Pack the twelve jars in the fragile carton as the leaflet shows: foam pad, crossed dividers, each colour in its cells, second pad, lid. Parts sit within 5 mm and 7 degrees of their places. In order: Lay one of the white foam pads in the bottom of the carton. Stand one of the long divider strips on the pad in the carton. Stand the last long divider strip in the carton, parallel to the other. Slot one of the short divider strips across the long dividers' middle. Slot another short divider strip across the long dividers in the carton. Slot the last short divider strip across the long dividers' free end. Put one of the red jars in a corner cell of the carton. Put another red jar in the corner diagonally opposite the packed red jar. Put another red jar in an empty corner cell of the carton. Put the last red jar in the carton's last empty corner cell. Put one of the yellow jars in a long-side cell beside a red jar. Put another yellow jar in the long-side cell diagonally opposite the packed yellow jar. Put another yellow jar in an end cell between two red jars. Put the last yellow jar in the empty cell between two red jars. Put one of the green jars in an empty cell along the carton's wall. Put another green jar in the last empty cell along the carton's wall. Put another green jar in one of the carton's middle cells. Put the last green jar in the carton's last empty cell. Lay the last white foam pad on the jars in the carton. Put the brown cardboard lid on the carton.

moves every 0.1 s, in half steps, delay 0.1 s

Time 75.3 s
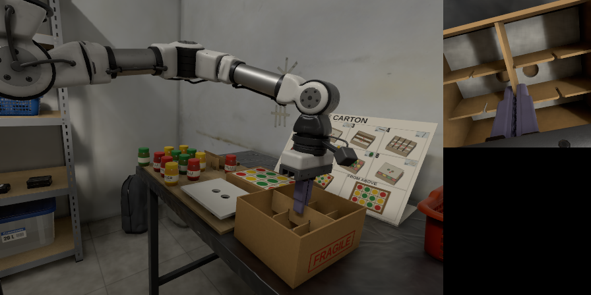C514 R544559358500600500417500445002e475479411

R500508500
R500508500
R498508500
R498508500
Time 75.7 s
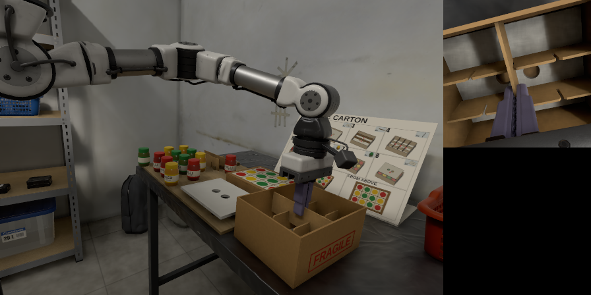C514 R544560358500600500417500445002e475479411

R500508500
R500508500
R500508500
R500508500
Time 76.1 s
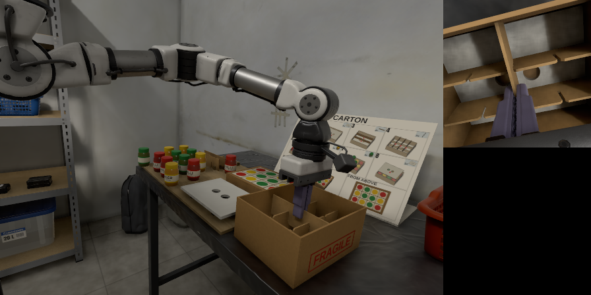C514 R544562358499600500417500445002e475480411

R500508500
R500508500
R500508500
R500508500
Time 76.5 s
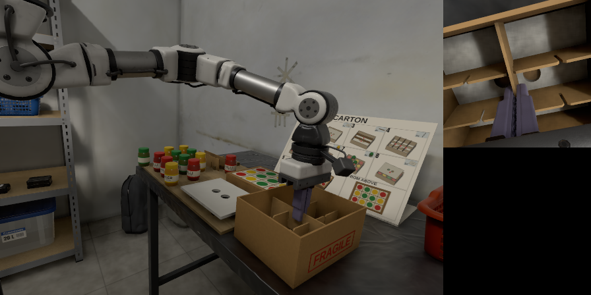C514 R544564358500600500417500445002e475481411

R500508500
R498508500
R498508500
R500508500
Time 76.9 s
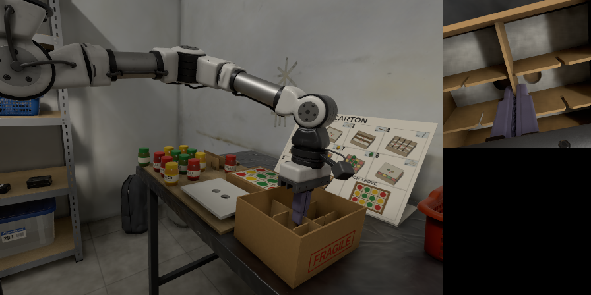C514 R544565358500600500417500445002e475482411

R500506500
R500504500
hold
R500502500
hold
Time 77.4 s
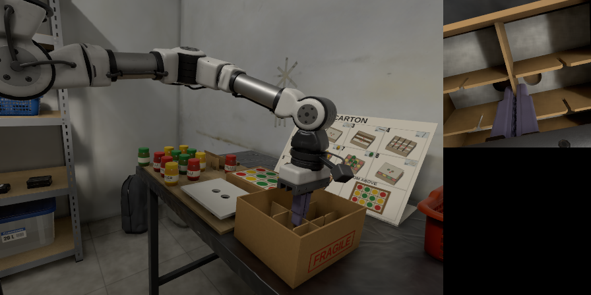C514 R544566358500600500417500445002e475483411

hold
R500502500500500500516
hold
hold
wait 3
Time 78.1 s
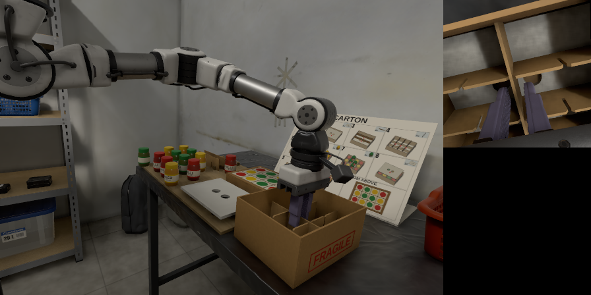C514 R544567358500600500417500445018e475483411

hold
hold
R500492500
R500480500
R500470500
